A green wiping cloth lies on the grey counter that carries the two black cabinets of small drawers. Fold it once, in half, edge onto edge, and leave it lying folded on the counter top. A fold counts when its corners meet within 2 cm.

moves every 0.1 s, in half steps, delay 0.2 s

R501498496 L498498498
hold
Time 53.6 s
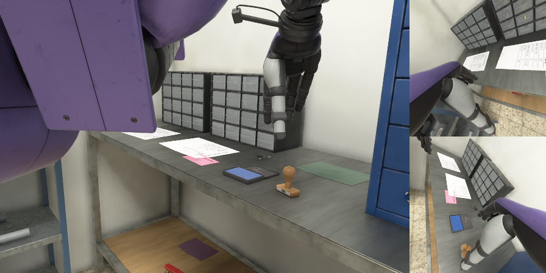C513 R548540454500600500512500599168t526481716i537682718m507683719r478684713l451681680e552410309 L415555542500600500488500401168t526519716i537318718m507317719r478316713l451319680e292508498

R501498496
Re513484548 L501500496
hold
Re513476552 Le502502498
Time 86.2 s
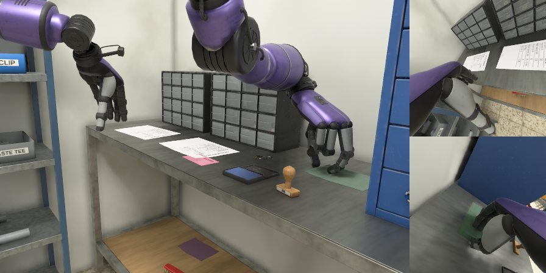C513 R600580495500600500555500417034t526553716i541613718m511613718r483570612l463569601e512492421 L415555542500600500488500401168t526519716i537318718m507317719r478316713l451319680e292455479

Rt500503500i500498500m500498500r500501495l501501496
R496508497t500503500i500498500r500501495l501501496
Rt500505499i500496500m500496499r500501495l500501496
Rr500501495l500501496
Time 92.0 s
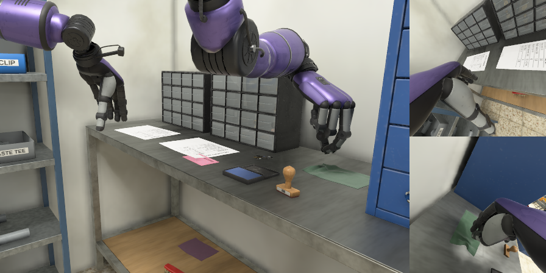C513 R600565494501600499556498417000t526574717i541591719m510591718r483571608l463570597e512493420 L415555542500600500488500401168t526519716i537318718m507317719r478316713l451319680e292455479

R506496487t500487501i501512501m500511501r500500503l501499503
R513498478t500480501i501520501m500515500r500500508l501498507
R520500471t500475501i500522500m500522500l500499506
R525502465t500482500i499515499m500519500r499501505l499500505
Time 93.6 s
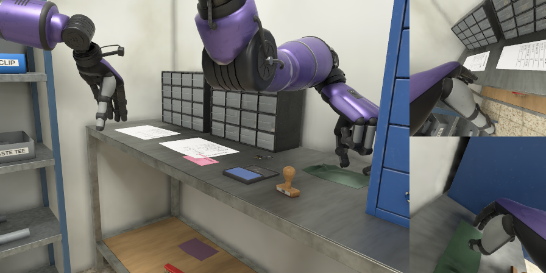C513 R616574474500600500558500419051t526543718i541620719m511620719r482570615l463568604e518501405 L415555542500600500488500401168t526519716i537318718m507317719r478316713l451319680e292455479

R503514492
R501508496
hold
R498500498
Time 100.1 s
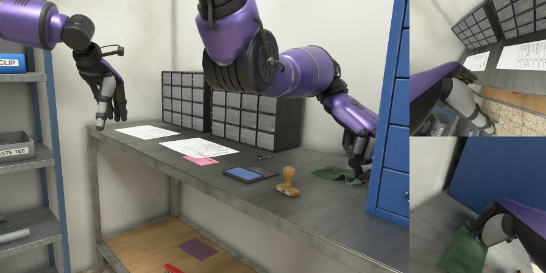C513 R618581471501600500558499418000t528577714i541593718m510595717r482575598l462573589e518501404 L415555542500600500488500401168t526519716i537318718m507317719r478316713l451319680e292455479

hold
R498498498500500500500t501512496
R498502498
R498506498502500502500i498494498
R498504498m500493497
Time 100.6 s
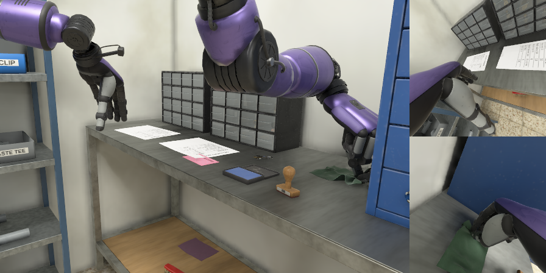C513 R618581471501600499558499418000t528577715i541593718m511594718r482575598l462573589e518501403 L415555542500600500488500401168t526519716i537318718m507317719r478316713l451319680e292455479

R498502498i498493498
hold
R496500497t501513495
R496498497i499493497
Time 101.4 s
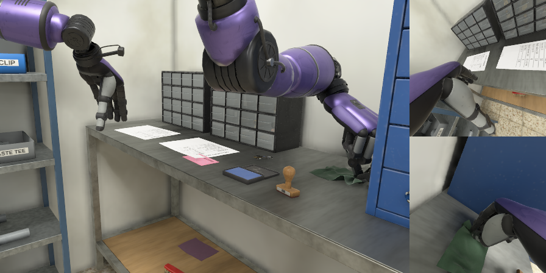C513 R618580472500600500558500418000t528577715i541593718m511594718r482575598l462573589e518501403 L415555542500600500488500401168t526519716i537318718m507317719r478316713l451319680e292455479

R499486496
R499484496
R500482498
R500478498
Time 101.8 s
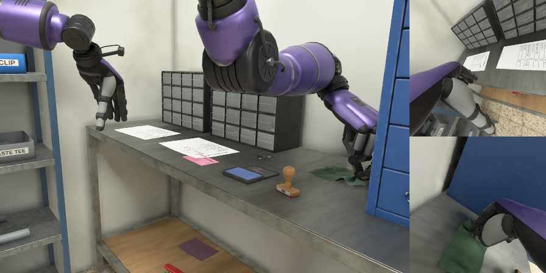C513 R617578471500600500558500418000t528577715i541593718m511594718r482575598l462573589e518501403 L415555542500600500488500401168t526519716i537318718m507317719r478316713l451319680e292455479

R498476498
R498466498
R498456498
R500444500
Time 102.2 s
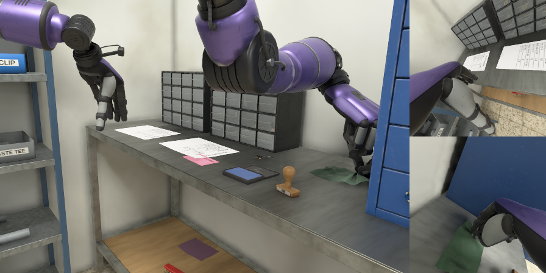C513 R617573471500600500558500418000t528577715i541593718m511594718r482575598l462573589e518501403 L415555542500600500488500401168t526519716i537318718m507317719r478316713l451319680e292455479

R498436500500500502500
R498430502
R500430502e508472544
R500430502m499493497e489468561
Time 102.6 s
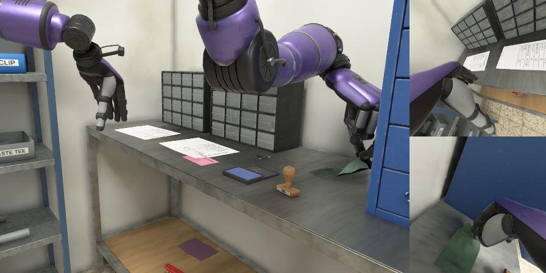C513 R617561472500600501558501419000t528577715i541593718m511594718r482575598l462573589e518501403 L415555542500600500488500401168t526519716i537318718m507317719r478316713l451319680e292455479

R498434502e478466570
R495440503498500502500e485466561
R496452501
R498464500
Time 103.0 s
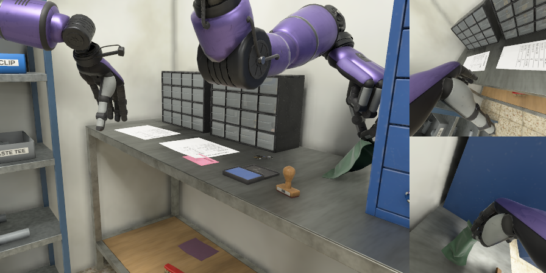C513 R617547473499600502558502419000t528577715i541593718m511594718r482575598l462573589e515499409 L415555542500600500488500401168t526519716i537318718m507317719r478316713l451319680e292455479

R498476498498500500500e499476538
R498488498
hold
R498498498
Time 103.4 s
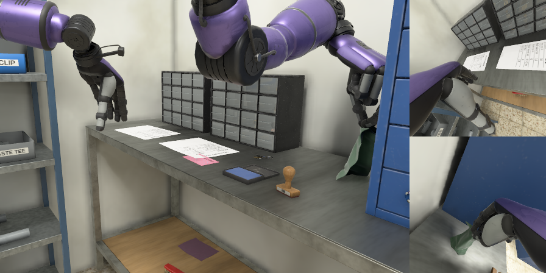C513 R616540473499600501559502419000t528577715i541593718m510593718r482575598l462573589e514497414 L415555542500600500488500401168t526519716i537318718m507317719r478316713l451319680e292455479

hold
hold
hold
R498498498
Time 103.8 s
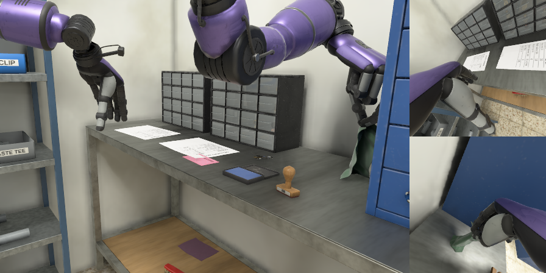C513 R616540473499600501559501419000t528577715i541593718m510593717r482575598l462573589e514497414 L415555542500600500488500401168t526519716i537318718m507317719r478316713l451319680e292455479

hold
hold
hold
hold
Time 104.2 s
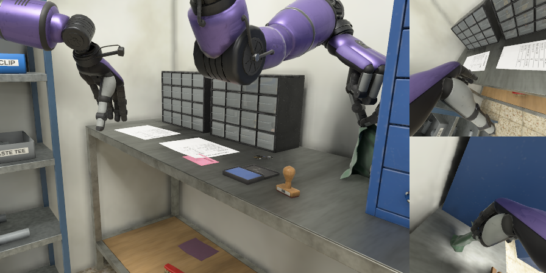C513 R616540473499600501559501419000t528577714i541593718m510592717r482575598l462573589e513497414 L415555542500600500488500401168t526519716i537318718m507317719r478316713l451319680e292455479

hold
Rt499494503i500499501m501501503r500495517l502495515
hold
Rt499496503i500497501l501497511
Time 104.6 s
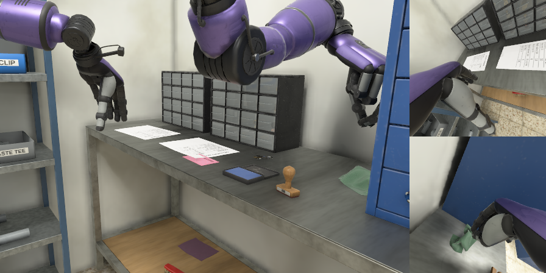C513 R616540473499600501559501419000t528577715i541594719m511591717r483573603l462571593e513497414 L415555542500600500488500401168t526519716i537318718m507317719r478316713l451319680e292455479

Rt500504499i499496499m500497499r500500501l500500501
R498500498t501510497i499495498m499495498r500500497l500500497
R500508500498494502500t500500498i501507501m500503499l500501498
R500518502496486501500t500483501i501513501m500522503r500500501l501500501
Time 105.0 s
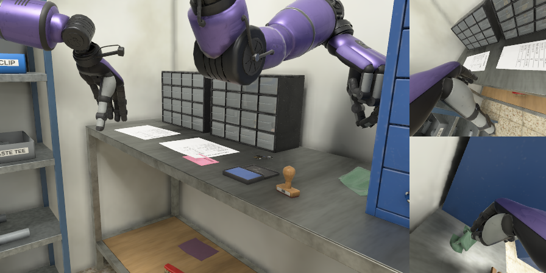C513 R616540473499600501559501419000t527573717i541592719m511591719r483570614l463568603e513497414 L415555542500600500488500401168t526519716i537318718m507317719r478316713l451319680e292455479

R500530502494476501500t500473501i502523501m500527501r500500503l501500503
R497538504492470503500t499474502i499516500m500522500
R497542504492468503500t499485500i499514499l500500501
R499542504492466501500
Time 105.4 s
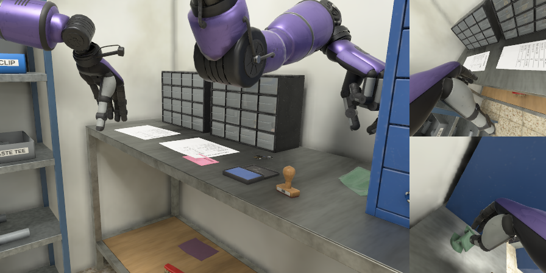C513 R616546474497600494571498429039t527549718i542613720m511617720r483570615l463568604e514499411 L415555542500600500488500401168t526519716i537318718m507317719r478316713l451319680e292455479

R497542504494466501500
R497544504494468503500
R497542504494468503500
R498542502494468501500
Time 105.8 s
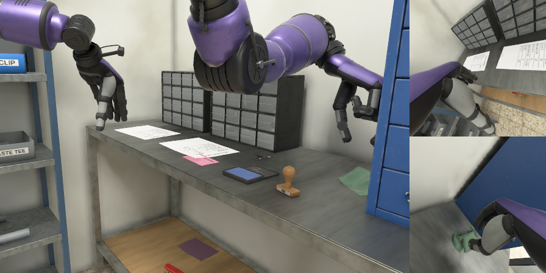C513 R616555475497599486586495449050t526543718i541620719m511620720r483570615l463568604e514503404 L415555542500600500488500401168t526519716i537318718m507317719r478316713l451319680e292455479

R498542502494466501500
R498544502494466501500
R498542500494468501500
R496542499496470501500
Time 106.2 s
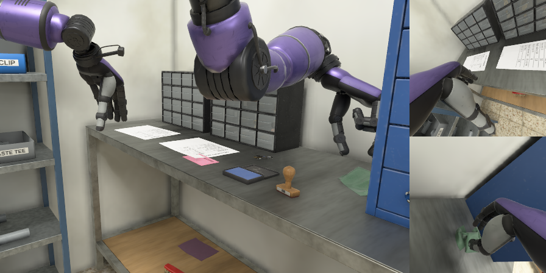C513 R616563476499598478595495469050t526543718i541620719m511620720r483570615l463568604e514505399 L415555542500600500488500401168t526519716i537318718m507317719r478316713l451319680e292455479

R498538500498476502500
R498534500500486502500
R498526498502494500500
R498522498
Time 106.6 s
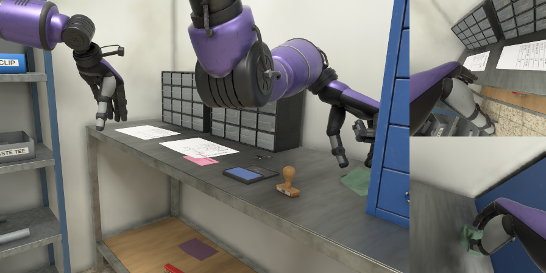C513 R616573476501596472599496490050t526543718i541620719m511620720r483570615l463568604e515508393 L415555542500600500488500401168t526519716i537318718m507317719r478316713l451319680e292455479

R499516496
R498510498
hold
hold
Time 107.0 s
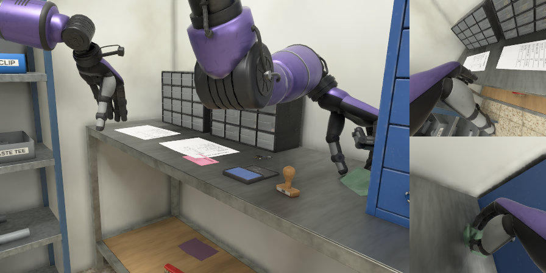C513 R616577476502596473599496490050t526543718i541620719m511620720r483570615l463568604e514508392 L415555542500600500488500401168t526519716i537318718m507317719r478316713l451319680e292455479

hold
hold
R501502496
hold
R498502498
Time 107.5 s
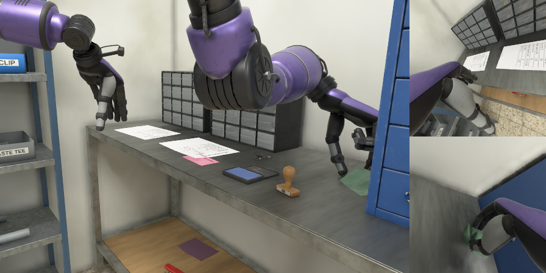C513 R616577476502596474599495490050t526543718i541620719m511620720r483570615l463568604e514509391 L415555542500600500488500401168t526519716i537318718m507317719r478316713l451319680e292455479

hold
R498500498
hold
R500502498
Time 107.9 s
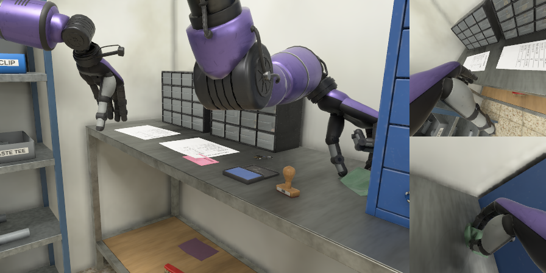C513 R616578476502596474599495490050t526543718i541620719m511620720r483570615l463568604e514509391 L415555542500600500488500401168t526519716i537318718m507317719r478316713l451319680e292455479

hold
R498500498
R496500497500498500500t500498500i500503500m500503500
R494502499500494500500
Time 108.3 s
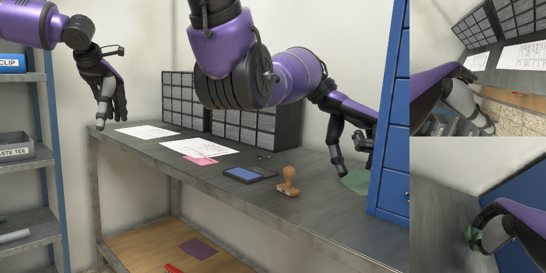C513 R616578476502596473599495490050t526543718i541620719m511620720r483570615l463568604e514509391 L415555542500600500488500401168t526519716i537318718m507317719r478316713l451319680e292455479

R492502501502492500500t500495500i500505500m500505500
R489500505502490500500
R487500506502488500500t500495500i500505500m500505500
R483500506500486500500
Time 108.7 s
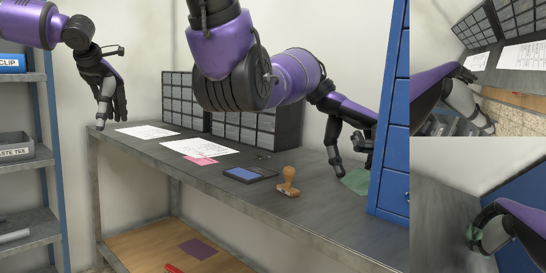C513 R615579477503596474600496495058t526540717i541624719m511624720r483570615l463568604e513509390 L415555542500600500488500401168t526519716i537318718m507317719r478316713l451319680e292455479

R481502509500484500500t500495500i500505500m500505500
R478502513502482500500i500503500
R476502513502480502500t501495500i500504500m500504500
R476500511502480502500t501496500i500503500
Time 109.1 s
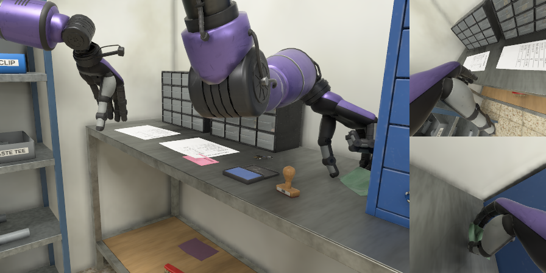C513 R611579480506596474600496508070t526534717i541630719m511631720r483570615l463568604e511512385 L415555542500600500488500401168t526519716i537318718m507317719r478316713l451319680e292455479

R476502511500482500500t501493500i500505500m500505499
R474502512500482500500
R474504514502482502500t500492501i500505500m500505500
R474504512502482502500t501493500
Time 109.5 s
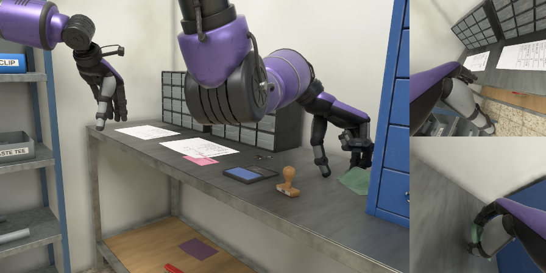C513 R606579483510596475597496523080t526529717i541635719m511636719r483570615l463568604e510514380 L415555542500600500488500401168t526519716i537318718m507317719r478316713l451319680e292455479

R476504511502480500500t501491500i500505500m500505500
R474504511502480500500t502493500
R474504511502482502500t502494500i500503500
R476504513502484502500
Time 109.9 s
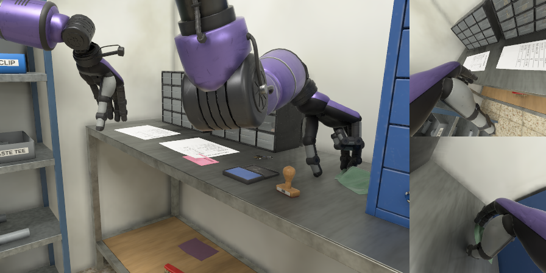C513 R601580486513596477593496537093t525522717i541641719m511641719r483570615l463568604e509515375 L415555542500600500488500401168t526519716i537318718m507317719r478316713l451319680e292455479

R476504513502484500500t502498500
R474504512502482500500t502501500
R474504512502482500500t501506500i500498500m500498500r500501498l501500498
R476504511502482500500t501509500i500496500m500497500r500500495l501501495
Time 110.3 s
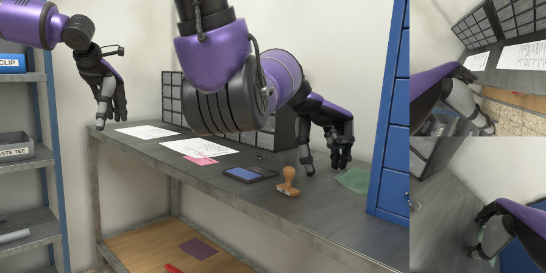C513 R597580489516596478588496547097t525519717i541642719m511642719r483570615l463568604e509516372 L415555542500600500488500401168t526519716i537318718m507317719r478316713l451319680e292455479

R476502511502484502500r500500495
R481504509502488502500r500500495l501501496
R485504508502490502500t501500500i501500500r500501495l501501496
R487504504502492502500t501498500m500501500r500501495l500501496
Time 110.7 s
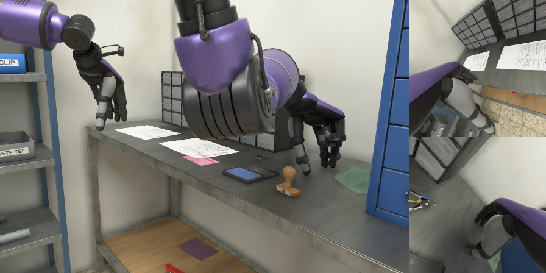C513 R592580493518596481581496559085t525528717i541639719m511639719r483570610l463569599e510517368 L415555542500600500488500401168t526519716i537318718m507317719r478316713l451319680e292455479

R492504501t501497501r499502497
Rt501497501i500501500r499501501l500500501
R498504498500500502500m500501500r500500503l501499503
Rt502497500r500500504l501499504
